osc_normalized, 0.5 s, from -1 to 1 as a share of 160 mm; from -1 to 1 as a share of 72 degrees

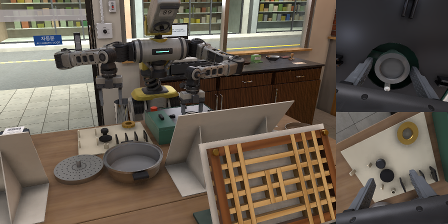R 365 -323 158, 0 0 -100, 18 98 0, 70. L 412 54 62, 0 0 -100, 0 100 0, 77. Base. Camera 1559 -443 564, -89 29 -36, 31 95 -1

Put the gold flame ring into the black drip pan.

[-0.006, 0.009, -0.003, 0.000, 0.000, 0.003, -0.28, 0.000, 0.001, 0.018, 0.000, 0.000, 0.000, -0.34, 0.000, 0.000, 0.000]
